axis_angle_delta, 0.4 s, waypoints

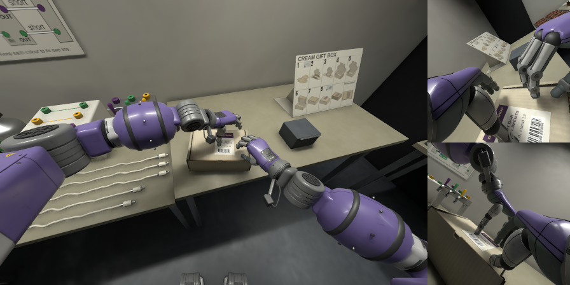R 469 -104 102, 58 33 -74, 64 37 67, 22, tips 15 29 124, 21 66 125, 4 66 126, -13 67 121. L 552 -64 106, 16 -22 -96, -60 75 -28, 96, tips 18 13 123, 21 -98 126, 4 -98 125, -13 -99 122. Base. Head 0 50. Camera 158 0 521, 64 0 -76, 0 -100 0

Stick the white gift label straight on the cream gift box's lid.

right position: 0.1 0.0 -0.4; rotation: -0.14 0.47 -0.87 0.6; gripper: 3.4; thumb: 0.0 -1.3 0.1; index: 0.0 0.0 0.0
left position: 4.5 -0.3 -0.1; rotation: -0.04 -0.08 -1.00 11.0; gripper: 8.4; thumb: -0.8 -1.2 0.1; index: 0.0 0.1 0.0; middle: 0.0 0.0 0.0; ring: 0.0 0.0 0.0
base: 0.0 0.0 0.0
head: 0.1 0.0
